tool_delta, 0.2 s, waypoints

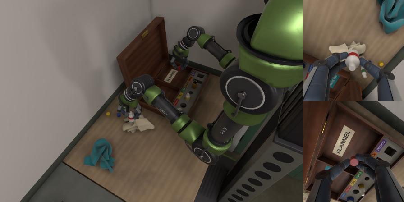R 135 872 928, 0 100 0, 100 0 9, 10, tips 0 -15 145, 12 13 146, -12 12 146. L -130 846 572, -1 100 0, -100 -1 10, 23, tips 0 20 145, 12 -20 147, -12 -19 146. Base. Camera 983, -3 79 61, 100 3 0

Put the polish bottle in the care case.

R500500500500500500490t500513495i500487494m500489495 L482452494501499504485t500486495i500513496m500512496 B500500500
